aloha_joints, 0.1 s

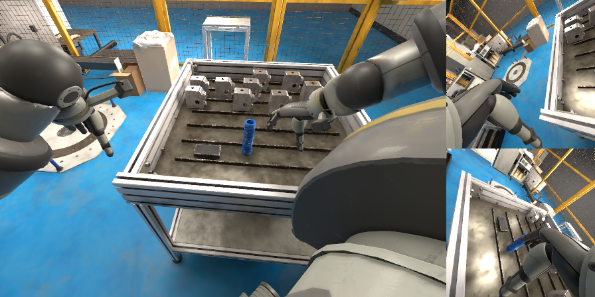R joints 39 130 -58 143 37 -18 75, 385 -395 220, 1 -1 -100, 100 -1 1, 81, tips 13 -10 103, 18 89 104, 3 89 105, -11 90 102, -24 88 86. L joints 84 13 -61 108 35 -109 69, 596 -38 274, 0 0 -100, -100 0 0, 81, tips 13 10 103, 18 -89 104, 3 -89 105, -11 -90 102, -24 -88 86. Torso joints 208. Camera 209 -51 550, 53 -44 -73, -64 -77 0
[1.473, 0.232, -1.066, 1.883, 0.608, -1.904, 1.202, 1.00, 0.013, 0.010, 0.103, 0.018, -0.089, 0.104, 0.003, -0.089, 0.105, -0.011, -0.090, 0.102, -0.024, -0.088, 0.086, 0.689, 2.271, -1.010, 2.497, 0.639, -0.308, 1.312, 1.00, 0.013, -0.010, 0.103, 0.018, 0.089, 0.104, 0.003, 0.089, 0.105, -0.011, 0.090, 0.102, -0.024, 0.088, 0.086, 0.208]

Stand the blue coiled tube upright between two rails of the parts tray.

[1.474, 0.232, -1.066, 1.883, 0.608, -1.905, 1.202, 1.00, 0.013, 0.010, 0.103, 0.018, -0.089, 0.104, 0.003, -0.089, 0.105, -0.011, -0.090, 0.102, -0.024, -0.088, 0.086, 0.674, 2.199, -0.951, 2.462, 0.637, -0.400, 1.324, 1.00, 0.013, -0.010, 0.103, 0.018, 0.089, 0.104, 0.003, 0.089, 0.105, -0.011, 0.090, 0.102, -0.024, 0.088, 0.086, 0.208]
